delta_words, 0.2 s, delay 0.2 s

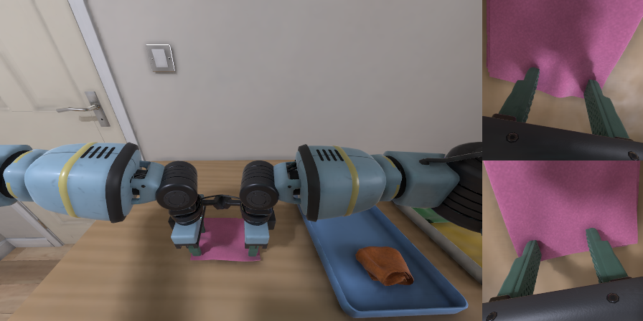R 28 407 250, -3 100 8, -1 -8 100, 50. L -113 408 251, 2 100 8, 1 8 -100, 50. Base. Head 0 32. Camera 1188, 0 53 85, 100 0 0

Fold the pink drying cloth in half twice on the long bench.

R down 7 away 1 tipnear 3 L down 7 away 2 tipnear 3 open 1 B500500500
